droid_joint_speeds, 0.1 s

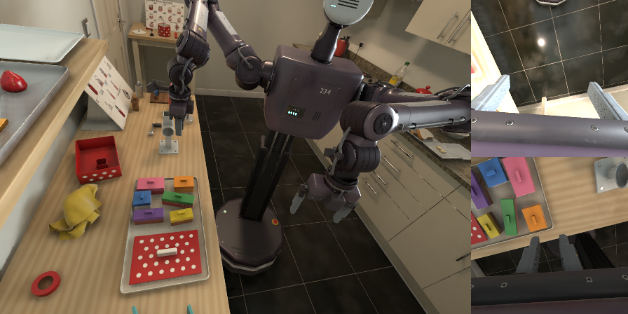R joints 40 136 -39 140 -69 29 16, 236 -426 263, 0 0 -100, -99 -15 0, 26. L joints 115 14 -104 88 -84 25 162, 488 28 274, 0 0 -100, 0 100 0, 110. Torso joints 830. Base. Camera 865 -226 739, -75 2 -66, -12 98 17

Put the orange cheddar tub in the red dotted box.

[-0.01, -0.01, 0.03, 0.00, -0.01, 0.00, 0.02, 0.76, 0.00, 0.01, -0.01, -0.01, 0.00, 0.00, -0.01, 0.00, 0.000, -0.069, -0.037, 0.33]
